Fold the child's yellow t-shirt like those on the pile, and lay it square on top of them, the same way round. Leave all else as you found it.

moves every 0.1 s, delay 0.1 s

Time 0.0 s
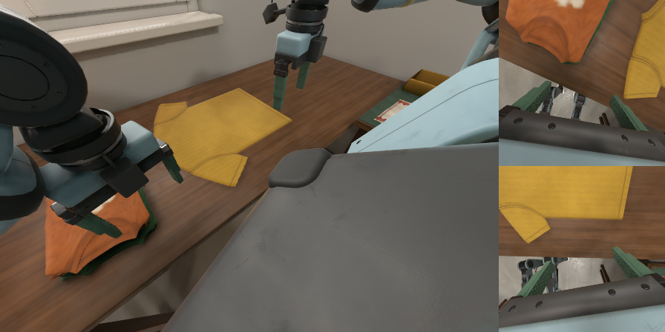C552 R526557347500600500558500581110e601507330 L458570283500600500558500581110e418547226 E446551

hold
B500499499
B502495498
B503491496
B505486493
B506482491
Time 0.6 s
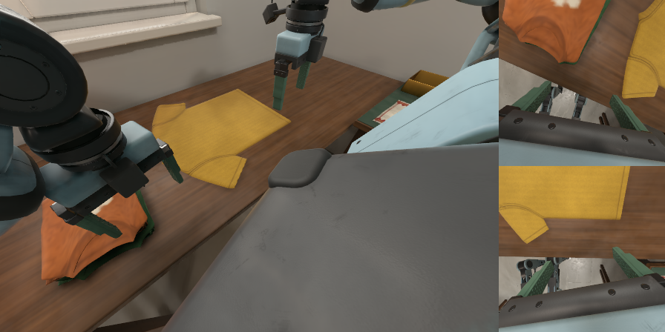C551 R526557347500600500558500581110e601507330 L458570283500600500558500581110e418548226 E446551

B507478489
B509475487
B510472486
B511469484
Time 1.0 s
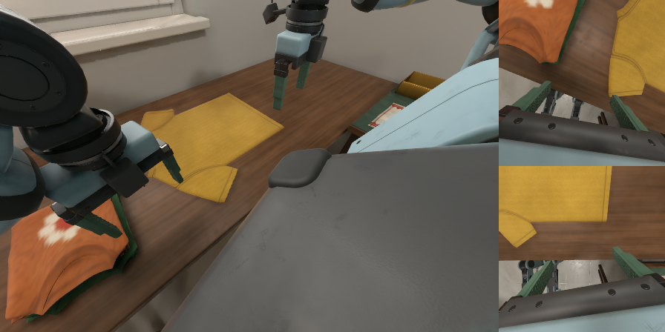C551 R526557347500600500558500581110e601507330 L458570283500600500558500581110e418548226 E446551

B511466483
B511464482
B512464482
B513463482
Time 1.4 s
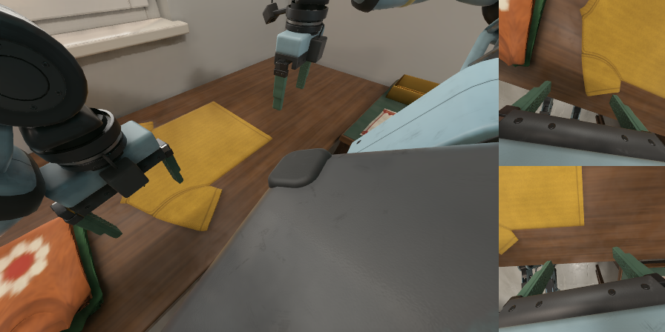C552 R526557347500600500558500581110e601507330 L458570283500600500558500581110e418547226 E446551

B512463482
B512464482
B512465482
B511467483
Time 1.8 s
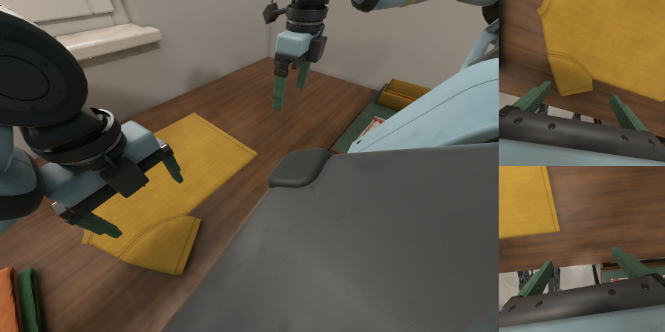C552 R526557347500600500558500581110e601507329 L458570283500600500558500581110e418547225 E446551

B510469484
B510471486
B509474487
B507478489
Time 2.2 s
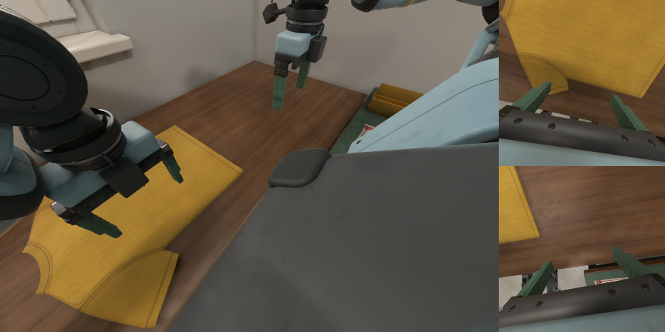C552 R526557347500600500558500581110e602507331 L458570283500600500558500581110e418547228 E446551

B506482491
B505487493
B503491495
B502495497
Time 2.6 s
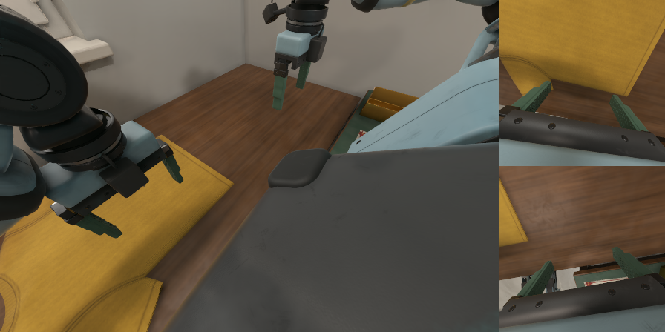C552 R526557347500600500558500581110e601507329 L458570283500600500558500581110e417547225 E446551

hold
hold
hold
hold
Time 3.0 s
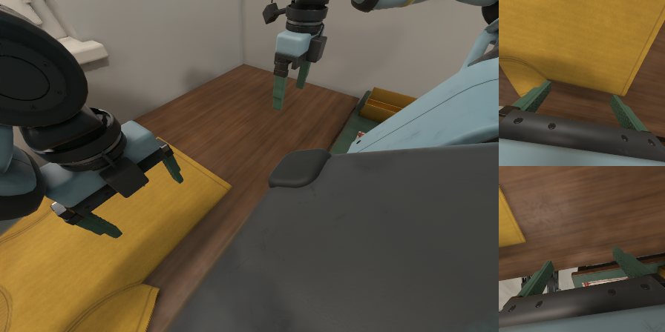C552 R526557347500600500558500581110e601507330 L458570283500600500558500581110e418547226 E446551

hold
E507501
E528503
E559505
E592508
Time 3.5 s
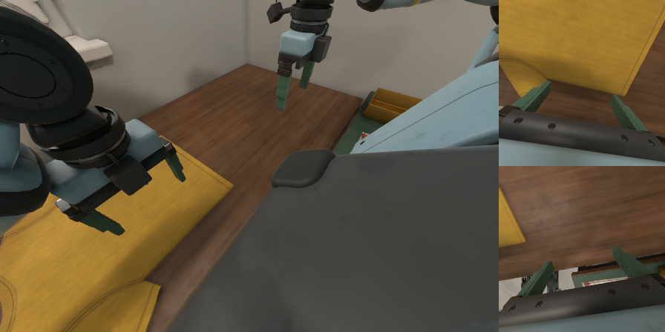C552 R530557346500600500561500579110e604507326 L460570284500600500561500579110e417547229 E448551

E620511
E636513
E640513
E632512
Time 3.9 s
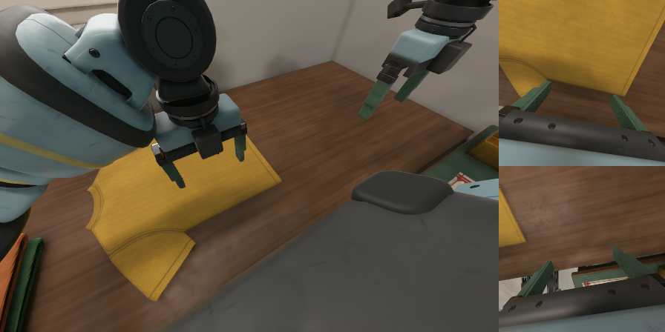C555 R586556315500600500593500536110e639506259 L494569298500600500593500536110e428546273 E479554

E611510
E580507
hold
hold
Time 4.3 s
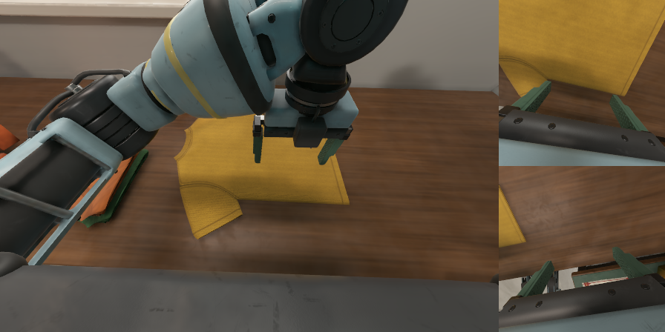C557 R614555268500600500600500490110e636505195 L525568295500600500600500490110e455546302 E506557

hold
hold
hold
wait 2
L493503497500498500494e492498502
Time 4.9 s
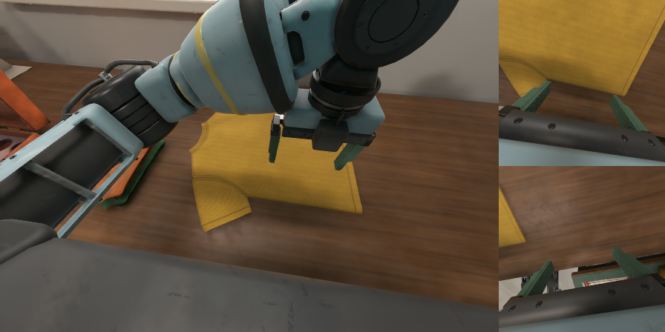C557 R615555264500600500599500486110e635505189 L527568294500600500599500486110e458546304 E508557

L485507493500495500485e481494505
L480509491500494500500e477492505
L478510489500493500489e473492505
L475510488500492500500e471488504
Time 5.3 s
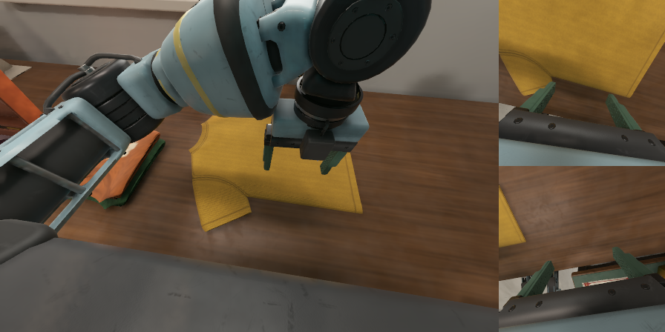C557 R615555264500600500599500486110e635505189 L522571291500600500600500492095e451544305 E508557

L473511488499491500488e468485503
L472511488499491500500e467481501
L471511487500491500489e469488500
L471511486500490500500e473499499
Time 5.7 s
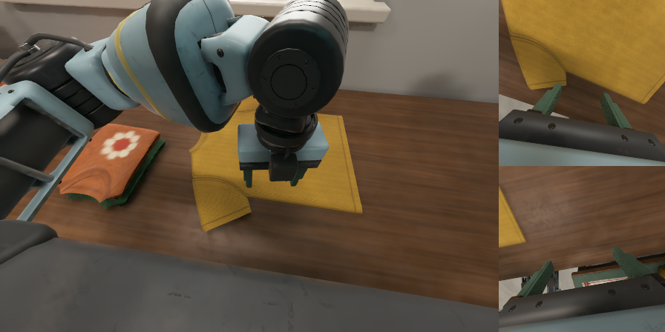C557 R615555264500600500599500486110e635505189 L510576286500600500600500505073e437537306 E508557

L471512485499490501489e474505499
L472511485499491500500
L474511486500491500492
L476510487500492501500
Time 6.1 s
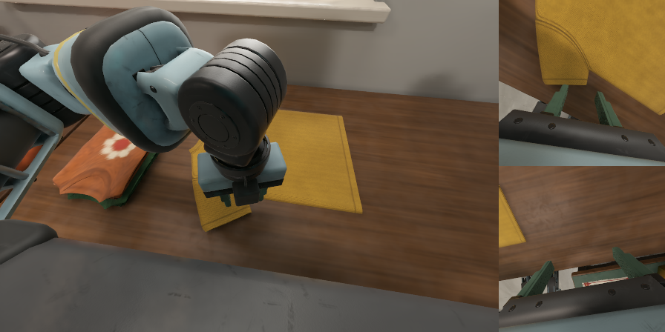C557 R615555264500600500599500486110e635505189 L497581280500600500598499520051e425538306 E508557

L478509489499493501493
L481507491499494500500
L484506493500495500500
L491503496500497500500
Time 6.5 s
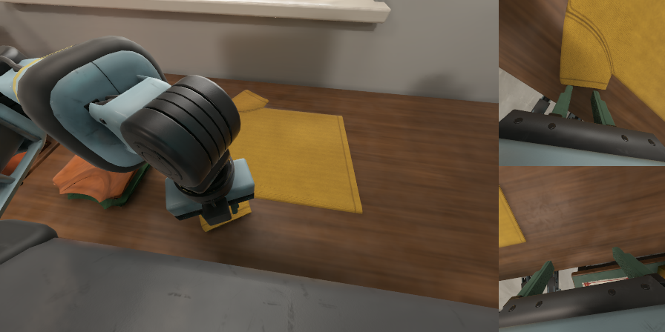C557 R615555264500600500599500486110e635505189 L486585274500600500595500532036e415541304 E508557

L497501499
hold
hold
hold
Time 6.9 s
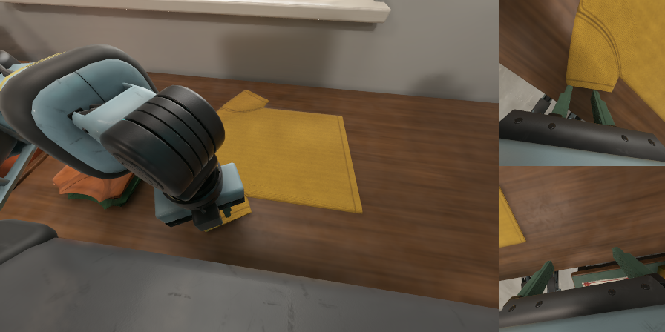C557 R615555264500600500599500486110e635505189 L485586274500600500594500534036e414541304 E508557

R500501500
R500503500500501501500
R500505499501503502500e504509498
R499508499501504503500e506515498
R498511499501504504500e507518499
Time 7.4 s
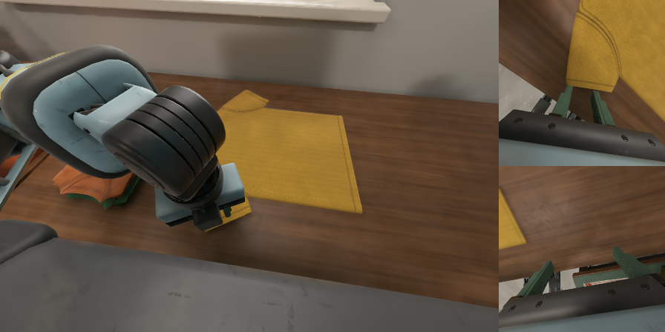C557 R615557264497600501598503483110e636508189 L485586274500600500594500533036e414541304 E508557

R496513500500505505500e509522500
R494515501500505506500e509524502
R491518502501505506500e509529504
R488519505501505506500e510533507
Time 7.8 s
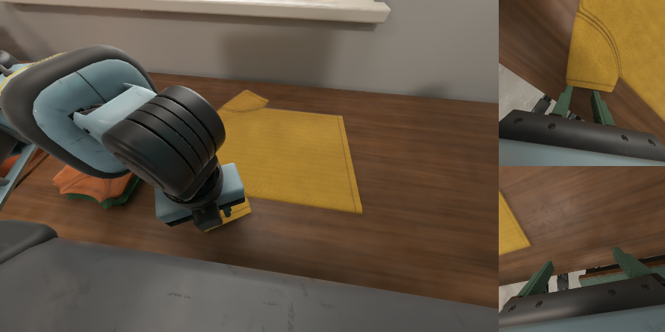C557 R613563264490599502597510476110e639516189 L485586274500600500594500533036e414541304 E508557

R484519507500504507500e510535511
R479519509499503507500e508533518
R475518512499502506500e508533522
R471516513499501505500
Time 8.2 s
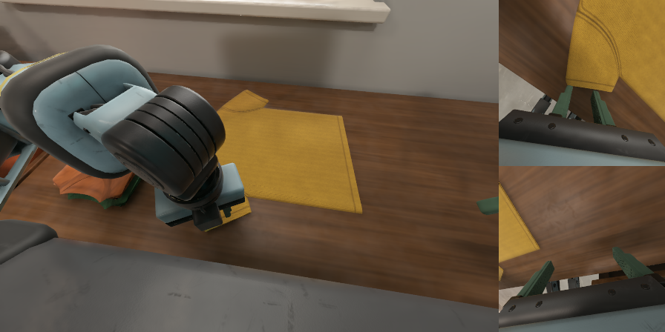C557 R605571267480598503593520471110e643531194 L485586274500600500594500533036e414541304 E508557

R468513514500500504500e503528532
R465512515500499502500e501523535
R464508515500497501500e498518539
R464505513500496499500e496512540
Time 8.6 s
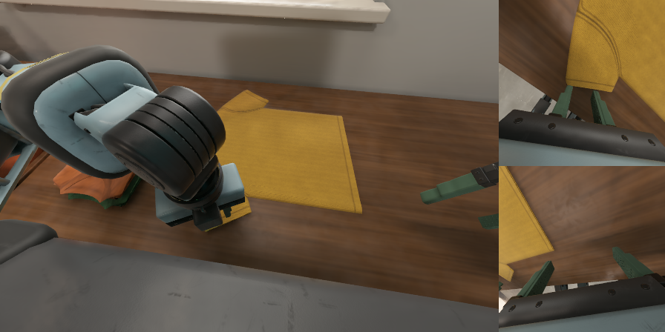C557 R590577274476597502593524471110e644544208 L485586274500600500594500533036e414541304 E508557

R464504511500496497500e493507542
R465502511501496496500e491501542
R467500509502496495500e489496540 L500500500
R471499507502496494500e488492537
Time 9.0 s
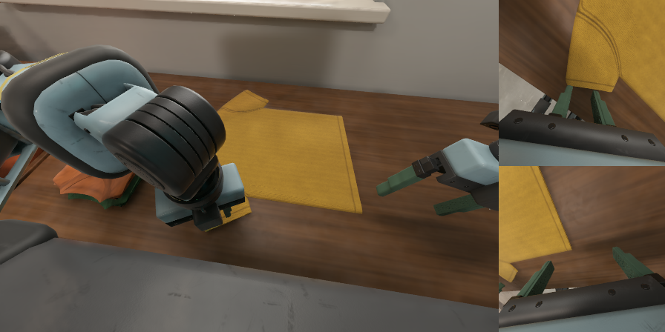C557 R575579279480598501595519477110e641547227 L485586274500600500594500533036e414541304 E508557

R475499505502497493500e488491534
R478499504503497493500e486488531
R482498503503497493500e487486526
R485498503503498494500e487486522
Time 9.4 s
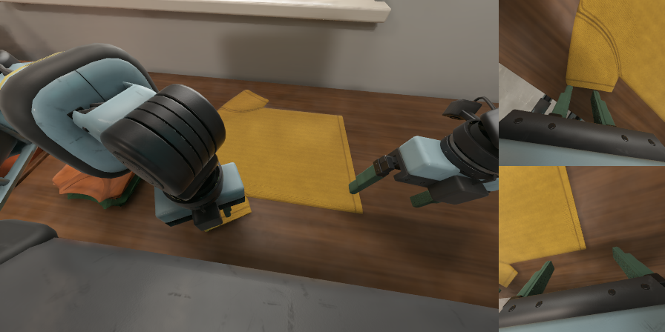C557 R564578281491600504598509483110e636543243 L485586274500600500594500533036e414541304 E508557

R488499502503499494500e488488519
R492498501502499495500e491490514
R495499501502499497500e494492508
R496499500501499498500e497494505
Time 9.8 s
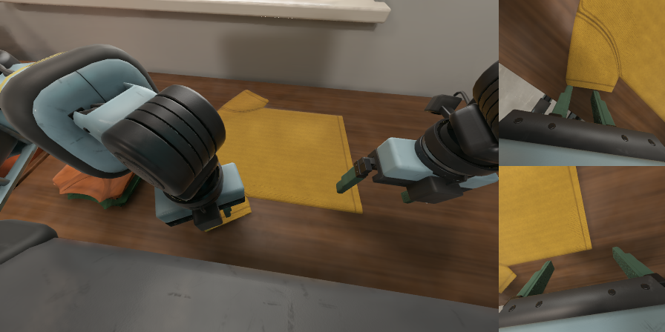C557 R559577282500600508599501485110e630536252 L485586274500600500594500533036e414541304 E508557

hold
R500500500
hold
hold
hold
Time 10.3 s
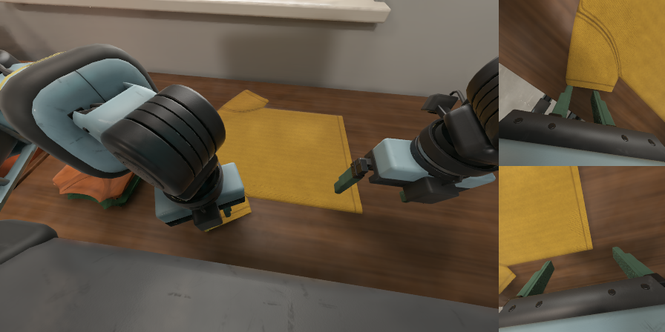C557 R559577282501600508599500485110e630536252 L485586274500600500594500533036e414541304 E508557

R500504500500500500475 L500502500
R500508500499500500460 L499504501
R500511500498500500460 L499506501
R500513500498500500460 L499507501
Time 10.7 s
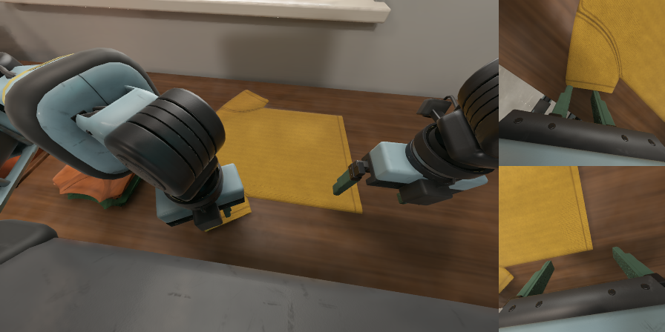C557 R559580282501600507599500485110e630537252 L484587274500600500594500534036e414542304 E508557

R500515500 L499508501
R500515500498500500460 L500508501
R500515499498500500460 L500508501
R500515500498500501463 L500508501
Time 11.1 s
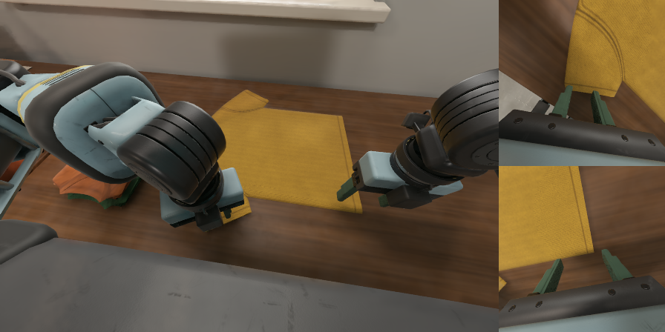C557 R559586282501600504599499485066e630540253 L484590274500600500594500533036e413544303 E508557

R500515500498500501500 L499508501
R500514501498500500500 L498507501
R500512501 L499506501
R500509501499500500500 L500505500
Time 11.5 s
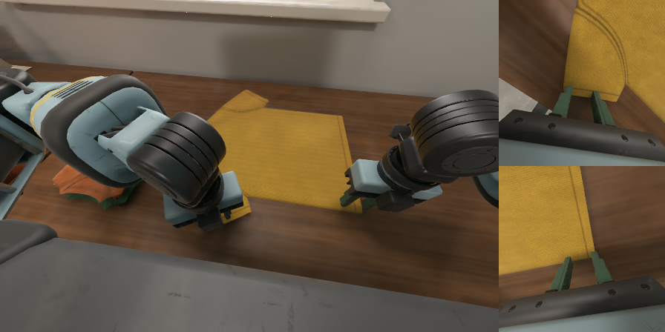C557 R559593282501600501599500485036e630544253 L484594275500600500594500533036e412546303 E508557

R500505500 L500503500
hold
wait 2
R500501500 L500501500
R500502500 L500502500
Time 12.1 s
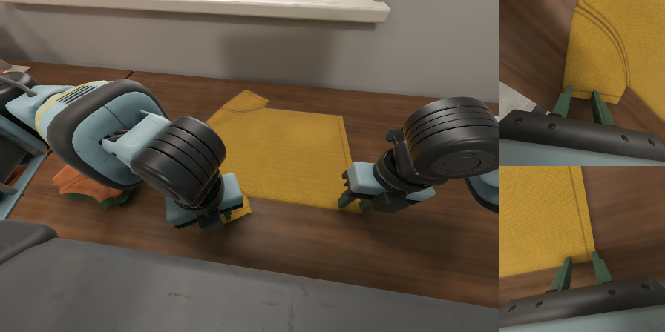C557 R559594282500600500599500485036e630545253 L484595275500600500594500533036e412547303 E508557

R500503500 L500503500
R500503500 L500503500
R500503500 L500503500
R500502500 L500502500
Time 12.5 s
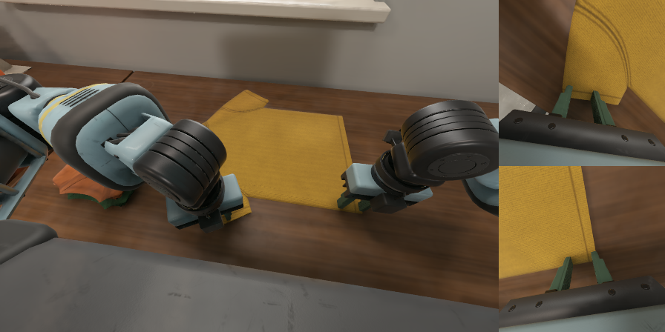C557 R559596282500600500599500485036e630546253 L484596275500600500594500533036e412548303 E508557

R500501500 L500501500
hold
hold
R500501500 L500501500
R500502500 L500502500
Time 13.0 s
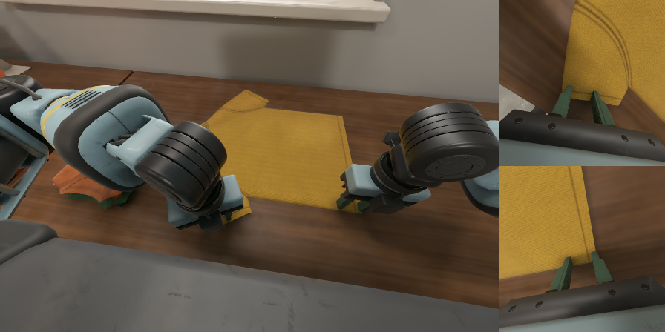C557 R559596282500600500599500485036e630546253 L484596275500600500594500533036e412548303 E508557

R500503500 L500502500
R500503500 L500502500
R500503500
L500503500
hold
hold
L500502500
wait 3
R499503500500500500495 L500503500500500500495
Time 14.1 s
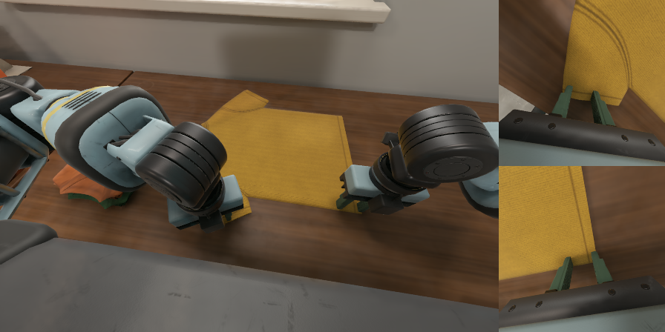C557 R559597282501600501599499485036e630546253 L484597275500600500594500533036e412548303 E508557

hold
R498503500499500501495 L500502500500500501490
R497503500
R497503501500500500496 L500503500500500500490
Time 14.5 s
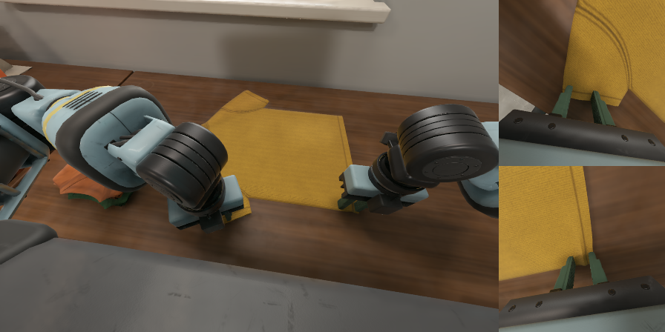C557 R558597282500600500599500485026e629546253 L484597275500600500594500533036e412548303 E508557

R497502501
R497503500500500500495 L499502500500500500490
R497503500
R497502500500500501496 L500503500500500500490
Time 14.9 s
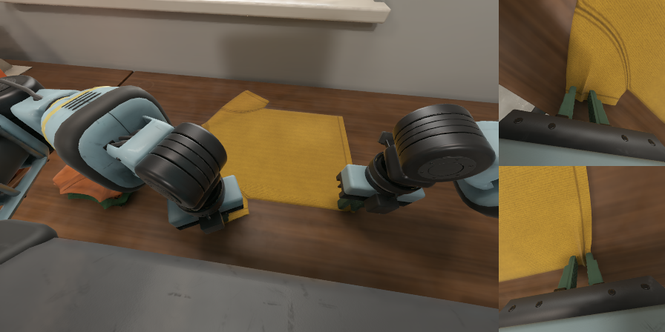C557 R557597283501600501599499485018e628546254 L484597275500600500594500533019e412548303 E508557

hold
R498503500499499500496 L500502500500500500496
R497503501
R497503501500500500497 L500503500500500501497
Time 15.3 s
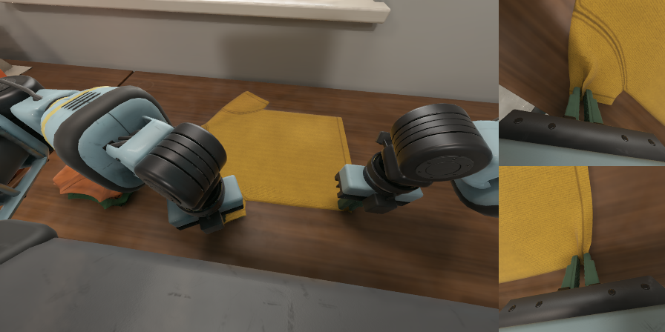C557 R556597283501600500599499486010e628547255 L484597275500600501594499533010e412548303 E508557

R497503500
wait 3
R499502500
L500502500
R500503500
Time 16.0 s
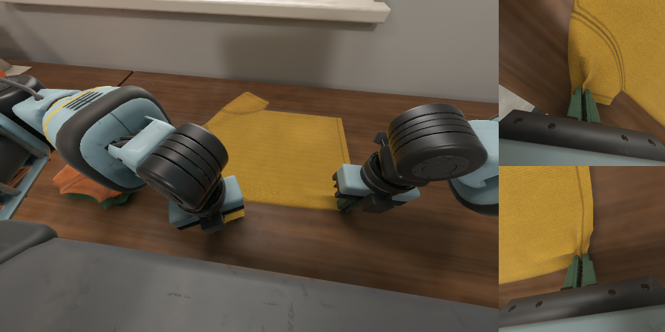C557 R555597283501600501599499486005e627547256 L484597275500600501594500534005e413548303 E508557

R500503500
L500503500
hold
hold
hold
hold
L500502500
hold
hold
L500503500
hold
hold
hold
hold
L500502500
hold
hold
R500502500 L500503500
hold
R500503500
hold
hold
L500502500
hold
L500503500
hold
hold
hold
hold
hold
L500502500
hold
hold
L500503500
hold
hold
hold
hold
hold
L500502500
hold
hold
L500503500
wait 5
R500501500499500501500 L500495501499501499500
R500497501498500502500 L500488502498502499500
R501494502498500501500 L500483503499503500500
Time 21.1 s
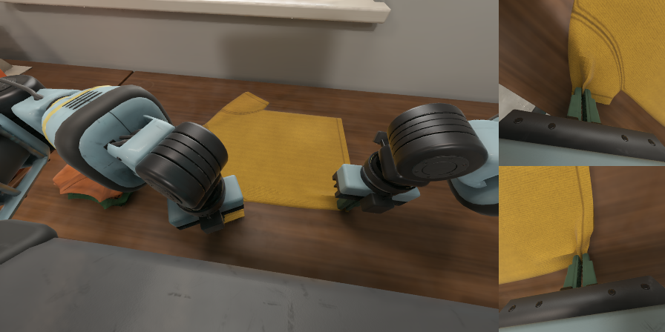C557 R555597283500600500599500486005e627547256 L484596275500600500594500533005e412548303 E508557

R501491502498500500500 L500481504499504500500
R500490503498500500500 L501481506499504500500
R500491505498500501500 L502480510499505500500
R500491506498500501500 L503480513499506500500
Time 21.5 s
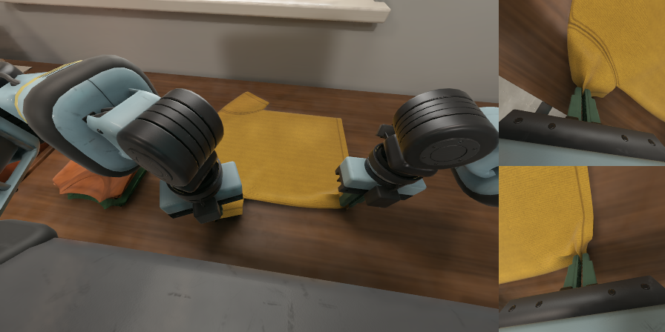C557 R555593284499600497599500486005e627545256 L484588277500600498596500528005e412543303 E508557

R501491506497500500500 L503481515499507500500
R500491508497500500500 L502481519499508500500
R500491510497500500500 L503481522499508499500
R501491511497500500500 L503482525499509499500e498488499
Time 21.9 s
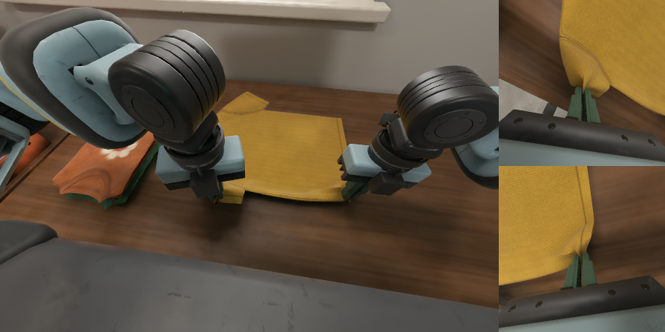C557 R556589287498600493599501485005e625543259 L485578285501600496599500516005e411539303 E508557

R502492512497500500500 L503484527499510500500e497479498
R502494513496500501500 L505486529499511500500e502482499
R502494513496500501500 L507487531499511500500e506490501
R502495514496500500500 L506491532498511500500e507488501
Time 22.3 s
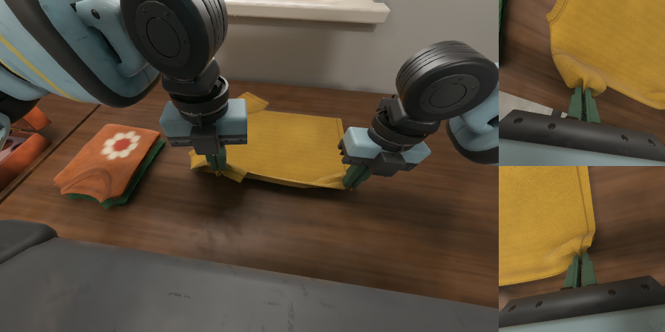C557 R556586292498599488599501485005e624542261 L487572296501600494600499502005e411533303 E508557

R502496516496500500500 L504495534499511500500e508489501
R502497516496500501500 L503498535499512500500e509496502
R503499516496500501500 L503501534499512500500
R503502515496500500500 L503506533499511500500
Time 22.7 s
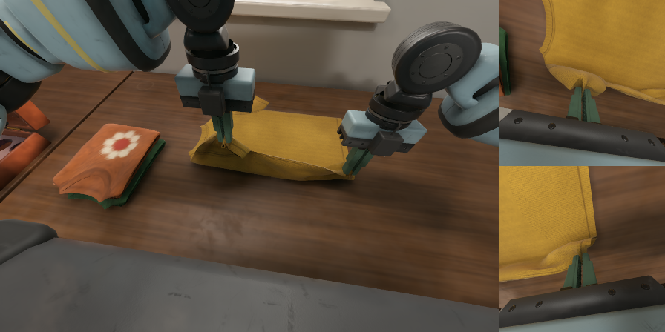C557 R557583300496598481599501485005e620542265 L489569313499600491598499482005e416529303 E508557

R502503514496500500500 L503509532499511501500
R502504513496500501500e494494506 L502510531499511501500
R502505512497500501500e495490505 L502512528499510500500
R502505511497500500500e493495506 L503515524499509500500
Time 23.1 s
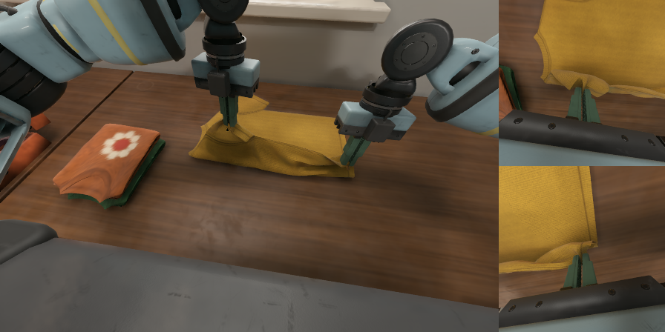C557 R558585305496597475599501485005e617541267 L490572325497599489595500468005e421532305 E508557

R501506510497500500500 L503517521500509500500
R501509509498500500500 L503519518500508501500
R501510508498500500500 L503521516500507501500
R501508507498500500500 L503520513500506500500
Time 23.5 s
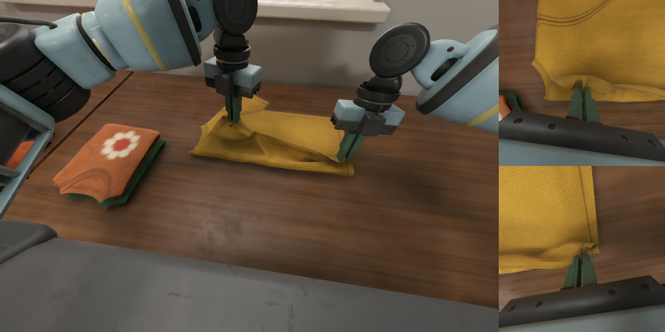C557 R559588310495595470599500485005e614541270 L492581335494599488589500454005e428536306 E508557

R501508505498500500500 L501520511500506500500
R500508503498500501500 L501519508500505500500
R500508502 L502518506500504500500
R500507501499500500500 L502517503500503500500
